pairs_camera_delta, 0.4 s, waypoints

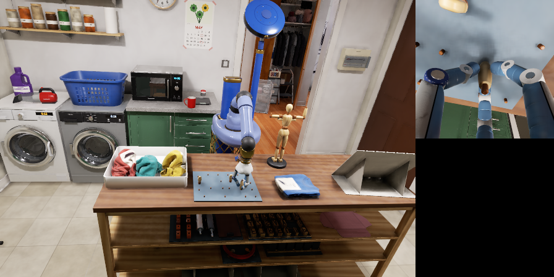R 187 254 1375, -7 90 44, 99 12 -10, 18, tips 0 -17 147, 15 9 147, -14 8 147. Base. Camera 860, 7 -90 -44

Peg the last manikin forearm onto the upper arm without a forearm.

position x=+0 y=-1 z=-1 grip=-17 thumb thumb_x=+0 thumb_y=+5 thumb_z=-3 index index_x=-6 index_y=-4 index_z=-4 middle middle_x=+7 middle_y=-4 middle_z=-4 | base forward=+0 left=+0 turn_left=+0.0
